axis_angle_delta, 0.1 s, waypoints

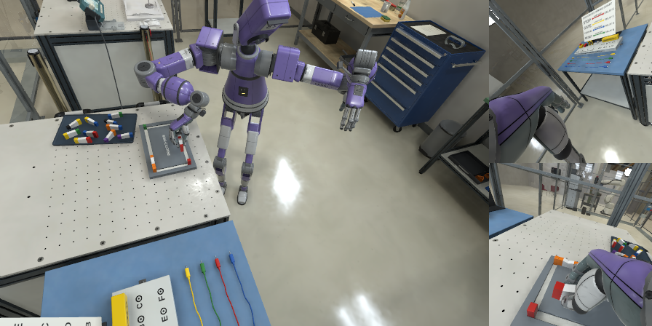R 456 -213 97, 31 15 -94, 44 -90 0, 10, tips 15 34 124, 24 59 126, 7 60 125, -10 42 57. L 377 443 351, 0 0 -100, -100 0 0, 96, tips 15 12 123, 21 -106 124, 4 -106 125, -13 -107 122. Base. Camera 1262 129 978, -66 -3 -75, -17 98 11

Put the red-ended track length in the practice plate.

right position: 0.7 3.1 -1.6; rotation: 0.00 0.00 1.00 4.8; gripper: 0.0; thumb: 0.1 0.6 -0.2; index: -0.1 -0.3 -0.1; middle: 0.0 -0.3 -0.1; ring: 0.0 0.0 0.1
left position: -0.1 0.0 0.1; rotation: -0.91 -0.39 0.12 0.1
base: 0.0 0.0 0.0
